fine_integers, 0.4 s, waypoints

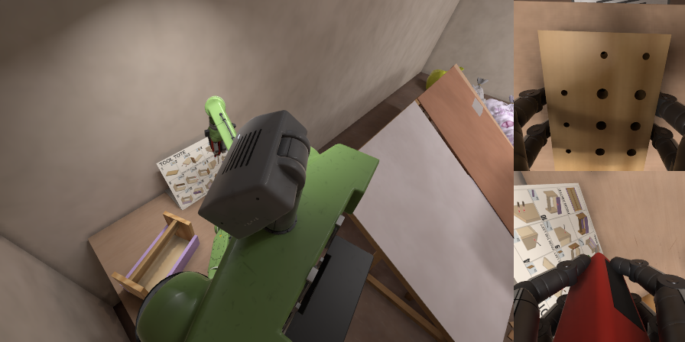R 570 -412 369, 12 -5 -99, -86 48 -13, 17, tips 23 -15 144, 18 18 146, -18 15 145, -18 -17 145. L 304 -146 20, -1 0 -100, 20 98 0, 85, tips 18 52 147, 18 -49 147, -18 -49 147, -18 52 147. Base. Camera -54 210 1158, 36 -57 -74, -82 -56 3
57022,-41182,36910,-15477,26375,-1635,1722,2255,-1494,14425,1842,1828,14584,-1842,1489,14499,-1842,-1668,14542,30399,-14599,1981,-3212,-31193,-38,8501,1828,5230,14724,1842,-4871,14673,-1842,-4888,14662,-1842,5172,14660,0,0,0

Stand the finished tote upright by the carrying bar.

57007,-41139,37028,-15478,26375,-1639,234,1836,1669,12455,1842,-3166,10977,-1842,-3029,11084,-1742,3132,10942,30380,-14373,2002,-3224,-31195,-39,6865,1828,2437,14496,1842,-471,13673,-1842,-462,13736,-1842,472,13660,2,-8,1
